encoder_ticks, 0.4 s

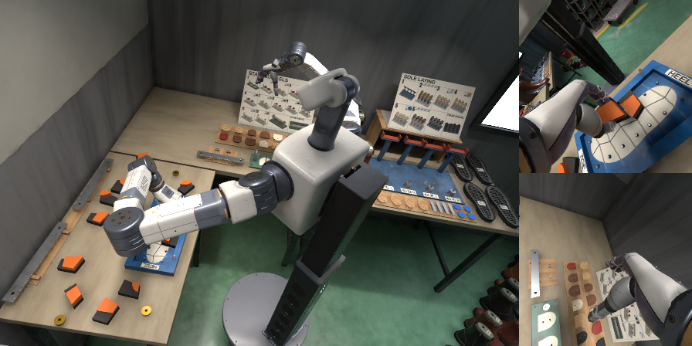R joints 72 62 -43 112 -112 95 -141, 538 -317 377, 0 0 -100, 100 0 0, 96, tips 15 -12 123, 21 106 124, 4 106 125, -13 107 122, -28 104 102. L joints 62 65 -81 103 108 -93 -116, 369 310 95, 0 0 -100, 88 47 1, 34, tips 15 -22 124, 24 -71 125, 6 -72 125, -10 -43 56, -22 -41 51. Torso joints 759. Camera -276 712 1066, 43 -59 -68, -70 -70 16
2868,2753,1564,3323,769,3127,443,96,15,-12,123,21,106,124,4,106,125,-13,107,122,-28,104,102,2756,2789,1129,3223,3280,992,729,34,15,-22,124,24,-71,125,6,-72,125,-10,-43,56,-22,-41,51,759

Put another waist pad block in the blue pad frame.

2868,2754,1564,3324,769,3126,443,96,15,-12,123,21,106,124,4,106,125,-13,107,122,-28,104,102,2745,2780,1124,3217,3269,997,716,19,16,-39,120,23,-63,123,6,-63,123,-11,-43,55,-21,-41,52,759
